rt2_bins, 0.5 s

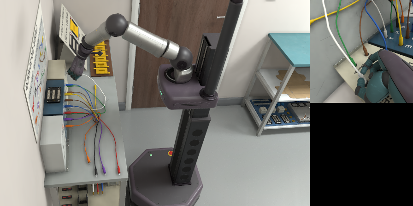R 605 -265 131, 58 -40 -71, -1 87 -50, 1, tips 17 35 106, 19 58 107, 7 45 64, -10 42 57, -22 42 52. Base. Camera 494 1208 1295, -20 -70 -68, -98 17 11

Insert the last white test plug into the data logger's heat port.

0 134 129 128 128 128 128 255 129 134 124 129 122 124 128 128 128 128 129 127 128 128 127 128 128 128
